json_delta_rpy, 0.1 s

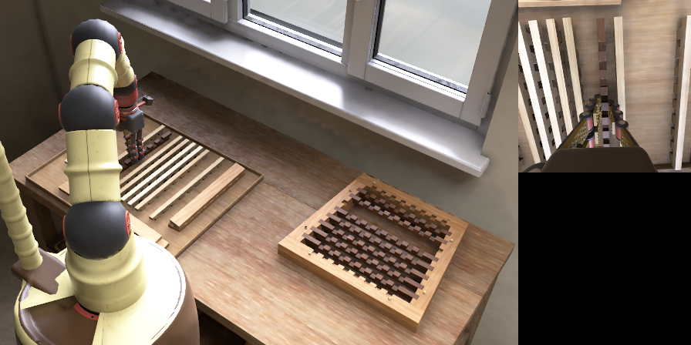R 533 450 34, 0 0 -100, 6 100 0, 13. Base. Camera -485 -761 1388, 59 43 -68, 58 -81 0

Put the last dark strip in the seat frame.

{"arm": {"grip": 0.07}}
